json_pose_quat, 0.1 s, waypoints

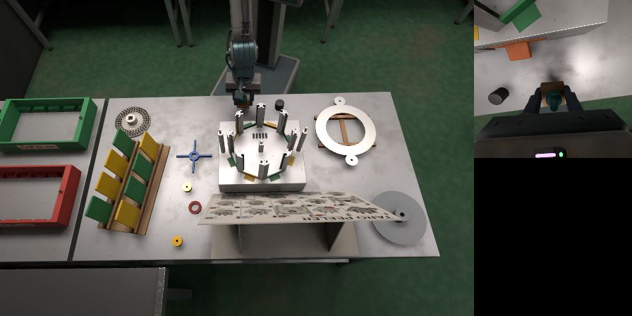R 600 161 45, 0 0 -100, 33 -94 0, 43. Base. Camera 1155 392 848, -39 -19 -90, -39 92 -3
{"arm": {"position": [0.600, 0.161, 0.045], "rotation": [0.002, 0.986, 0.166, 0.000], "gripper": 0.043}, "base": [0.000, 0.000, 0.000]}

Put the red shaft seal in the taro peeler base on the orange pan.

{"arm": {"position": [0.592, 0.178, 0.025], "gripper": 0.033}}
